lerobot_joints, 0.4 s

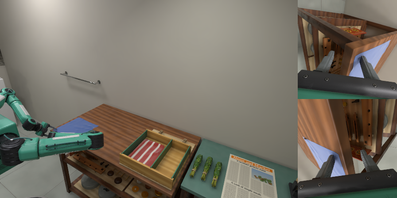R joints 84 37 -111 136 -158 81 19, 486 -95 -12, 69 14 -71, -71 1 -70, 65. L joints 94 44 -124 139 -161 72 23, 485 146 -12, 69 -14 -71, 71 0 70, 65. Torso joints 534. Base. Camera -193 -1162 912, 80 44 -41, 50 -86 5
{"right_j1.pos": 83.6, "right_j2.pos": 37.3, "right_j3.pos": -111.5, "right_j4.pos": 135.8, "right_j5.pos": -158.0, "right_j6.pos": 81.2, "right_j7.pos": 18.6, "right_grip.pos": 59, "left_j1.pos": 94.4, "left_j2.pos": 43.5, "left_j3.pos": -124.4, "left_j4.pos": 138.6, "left_j5.pos": -160.7, "left_j6.pos": 72.2, "left_j7.pos": 23.0, "left_grip.pos": 59, "t1.pos": 534.1, "forward.pos": 0.0, "left.pos": 0.0, "turn_left.pos": 0.0}

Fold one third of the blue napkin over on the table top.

{"right_j1.pos": 83.2, "right_j2.pos": 37.1, "right_j3.pos": -111.6, "right_j4.pos": 136.1, "right_j5.pos": -158.1, "right_j6.pos": 81.6, "right_j7.pos": 18.9, "right_grip.pos": 59, "left_j1.pos": 94.2, "left_j2.pos": 43.5, "left_j3.pos": -124.4, "left_j4.pos": 139.1, "left_j5.pos": -160.8, "left_j6.pos": 72.6, "left_j7.pos": 23.1, "left_grip.pos": 59, "t1.pos": 533.6, "forward.pos": 0.0, "left.pos": 0.2, "turn_left.pos": 0.0}
